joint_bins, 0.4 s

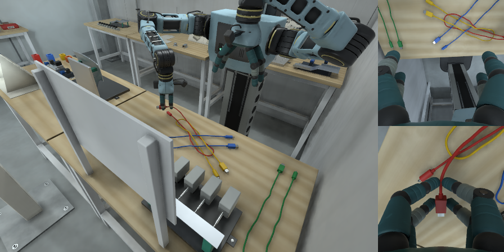R joints 96 35 -105 103 92 -78 23, 452 -106 875, 0 0 -100, 71 70 0, 1, tips 19 -9 130, 19 9 129, -19 14 131, -19 -15 131. L joints 109 46 -76 94 -73 115 -36, 452 209 1133, 0 0 -100, 0 -100 0, 112, tips 19 66 131, 19 -66 131, -19 -66 131, -19 66 131. Torso joints 654. Base. Camera 942 444 1360, -59 -50 -64, -66 75 2

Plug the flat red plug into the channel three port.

124 124 131 112 130 126 65 0 128 127 129 128 131 130 128 131 130 128 125 130 128 128 128 128 128 128 128 255 128 128 128 128 128 128 128 128 128 128 128 128 128 128 128 128
